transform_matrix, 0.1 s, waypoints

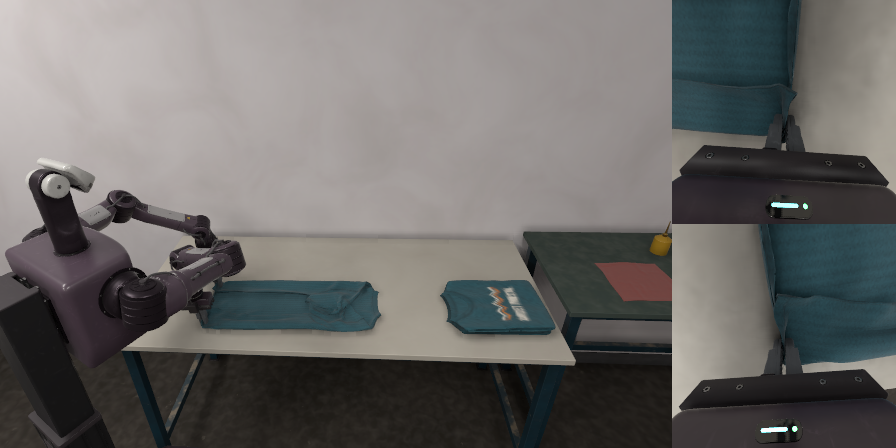R 408 75 16, 9 -5 -100, 50 -86 8, 5. L 590 190 17, 5 -7 -100, -51 85 -8, 5. Base. Camera -318 -1042 1123, 71 50 -50, 56 -83 -3
right matrix: 0.861 0.500 0.088 0.408 0.505 -0.862 -0.046 0.075 0.053 0.084 -0.995 0.016; gripper: 0.005
left matrix: -0.858 -0.512 0.047 0.590 -0.514 0.855 -0.068 0.190 -0.005 -0.083 -0.997 0.017; gripper: 0.005
base: 0.000 0.000 0.000

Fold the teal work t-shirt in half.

right matrix: 0.862 0.499 0.089 0.408 0.504 -0.863 -0.039 0.074 0.057 0.078 -0.995 0.013; gripper: 0.000
left matrix: -0.855 -0.516 0.046 0.588 -0.518 0.853 -0.064 0.191 -0.006 -0.078 -0.997 0.012; gripper: 0.003
